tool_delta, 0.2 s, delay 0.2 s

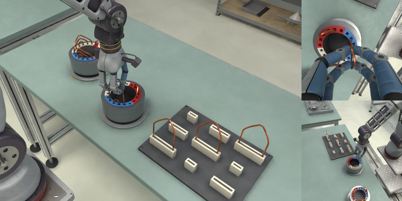R -107 628 690, 0 100 0, -37 0 -93, 0, tips 19 -7 146, 18 7 146, -18 5 146, -18 -8 146. Base. Camera 1636, 1 71 71, 100 -1 0

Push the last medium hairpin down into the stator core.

R500499519500500500501t499501500i500499499m500502499r500505498
